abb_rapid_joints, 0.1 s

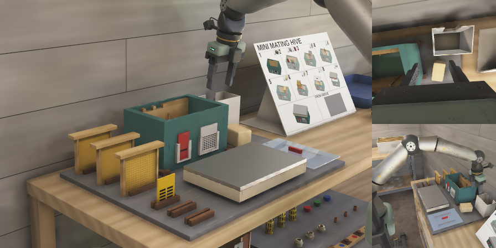R joints 95 44 -11 65 11 62 -15, -86 -670 179, 0 -18 -98, -100 3 0, 66. Torso joints 530. Base. Camera 1129 364 554, -69 -66 -30, -70 72 3
MoveAbsJ [95.4,44.2,-10.8,65.0,10.8,61.6,-14.9], vmax, fine, tool0;
g_MoveTo 66.1;
Set_torso [530.1];
Set_base [0.0,0.0,0.0];

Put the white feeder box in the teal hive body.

MoveAbsJ [99.1,50.9,-10.5,53.8,12.0,64.3,-16.6], vmax, fine, tool0;
